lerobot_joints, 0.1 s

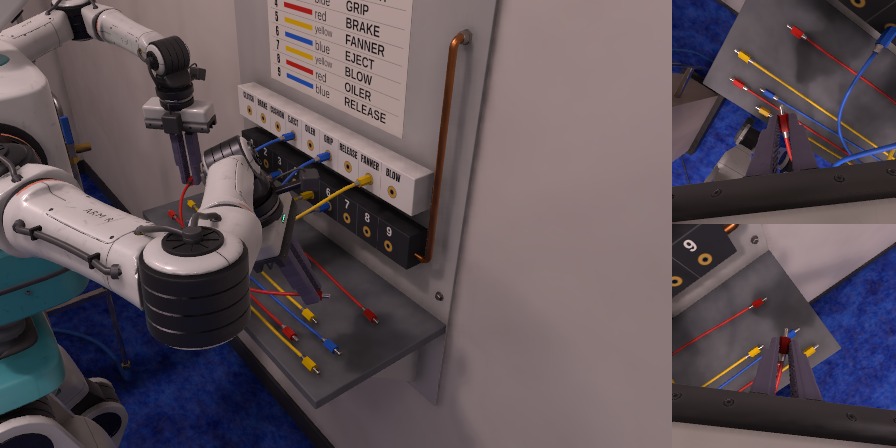R joints 102 76 -108 137 -116 81 -73, 403 -323 128, 38 -14 -91, -66 -74 -16, 14. L joints 102 32 -99 114 -86 86 -58, 404 112 150, 6 5 -100, 67 -75 0, 14. Torso joints 357. Camera 7 -901 687, 52 67 -53, 80 -61 1
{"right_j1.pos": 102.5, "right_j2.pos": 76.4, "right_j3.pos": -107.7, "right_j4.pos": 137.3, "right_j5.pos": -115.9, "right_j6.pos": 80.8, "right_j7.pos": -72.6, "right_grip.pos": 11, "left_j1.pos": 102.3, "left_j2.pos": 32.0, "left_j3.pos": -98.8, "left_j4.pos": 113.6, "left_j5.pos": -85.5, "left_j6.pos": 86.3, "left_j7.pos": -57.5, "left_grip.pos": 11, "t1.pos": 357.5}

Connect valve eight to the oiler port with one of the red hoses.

{"right_j1.pos": 102.2, "right_j2.pos": 82.2, "right_j3.pos": -107.1, "right_j4.pos": 138.2, "right_j5.pos": -115.3, "right_j6.pos": 74.4, "right_j7.pos": -83.3, "right_grip.pos": 0, "left_j1.pos": 103.7, "left_j2.pos": 31.1, "left_j3.pos": -96.7, "left_j4.pos": 112.6, "left_j5.pos": -83.5, "left_j6.pos": 87.9, "left_j7.pos": -65.5, "left_grip.pos": 0, "t1.pos": 357.5}
